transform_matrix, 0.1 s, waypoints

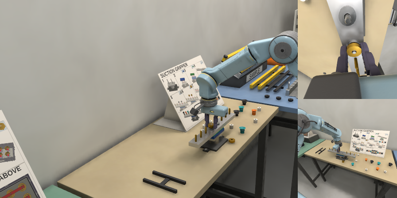R 633 15 102, 0 0 -100, -100 -1 0, 25. Base. Camera 28 1241 715, 56 -76 -34, -81 -58 -5
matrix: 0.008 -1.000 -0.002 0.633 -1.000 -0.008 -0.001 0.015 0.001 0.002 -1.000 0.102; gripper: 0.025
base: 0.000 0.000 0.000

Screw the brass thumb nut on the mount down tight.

matrix: -0.634 -0.773 -0.001 0.631 -0.773 0.634 0.001 0.007 0.000 0.001 -1.000 0.102; gripper: 0.000
